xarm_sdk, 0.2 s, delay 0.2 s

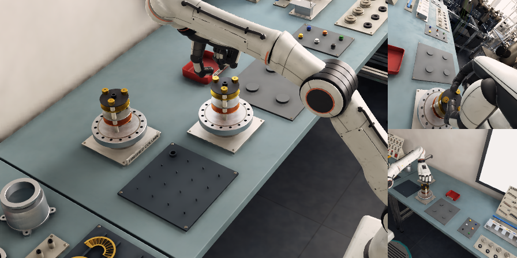R 633 -128 178, 0 0 -100, -55 -84 0, 8, tips 21 45 154, 28 85 156, 9 64 89, -14 60 79, -31 60 72. Base. Camera 3 968 1079, 41 -63 -66, -86 -51 -5
arm.set_servo_cartesian([633.4, -128.1, 178.0, -179.8, 0.0, -33.2])
arm.set_gripper_position(52)
arm.move_thumb(20.8, 44.6, 154.5)
arm.move_index(27.9, 84.9, 156.2)
arm.move_middle(9.0, 63.8, 88.9)
arm.move_ring(-14.3, 60.5, 79.3)
arm.move_little(-31.1, 59.6, 72.1)
base.move(0.0, 0.0, 0.0)

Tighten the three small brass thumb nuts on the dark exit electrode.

arm.set_servo_cartesian([601.1, -131.3, 232.9, -180.0, 0.1, -17.2])
arm.set_gripper_position(248)
arm.move_thumb(19.8, 22.8, 171.1)
arm.move_index(22.0, 110.8, 173.7)
arm.move_middle(9.0, 62.1, 103.4)
arm.move_ring(-14.3, 57.3, 90.3)
arm.move_little(-30.5, 56.5, 80.6)
base.move(-0.2, 0.1, 0.0)
